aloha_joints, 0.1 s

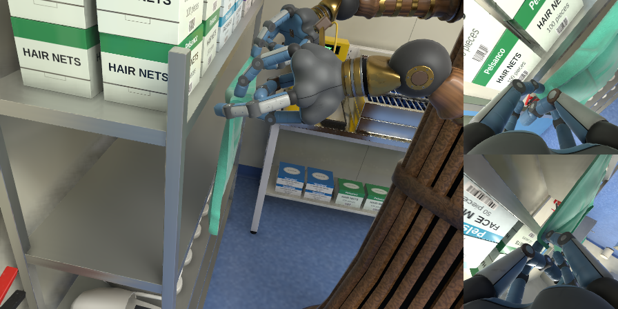R joints 12 -60 35 138 88 -37 -157, 288 -444 1309, 91 -2 -41, 2 100 0, 0, tips 0 34 122, 12 -1 179, 0 54 179, -5 0 173. L joints -82 -9 29 120 8 -45 87, 468 -266 1313, 50 -77 -39, -84 -54 1, 18, tips 0 -34 122, 2 0 172, 0 -72 179, -14 0 181. Torso joints 779. Camera 857 203 1571, -54 -65 -54, -81 57 12
[-1.428, -0.157, 0.505, 2.088, 0.135, -0.779, 1.523, 0.09, 0.000, -0.034, 0.122, 0.002, 0.000, 0.172, 0.000, -0.072, 0.179, -0.014, 0.000, 0.181, 0.215, -1.053, 0.616, 2.403, 1.539, -0.647, -2.744, 0.00, 0.000, 0.034, 0.122, 0.012, -0.001, 0.179, 0.000, 0.054, 0.179, -0.005, 0.000, 0.173, 0.779]

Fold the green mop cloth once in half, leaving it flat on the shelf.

[-1.427, -0.157, 0.505, 2.089, 0.135, -0.779, 1.523, 0.09, 0.000, -0.035, 0.123, -0.003, 0.000, 0.168, 0.000, -0.072, 0.179, -0.009, 0.000, 0.179, 0.215, -1.054, 0.617, 2.404, 1.540, -0.648, -2.744, 0.01, 0.000, 0.034, 0.122, -0.003, 0.000, 0.169, 0.000, 0.055, 0.179, 0.001, 0.000, 0.171, 0.779]
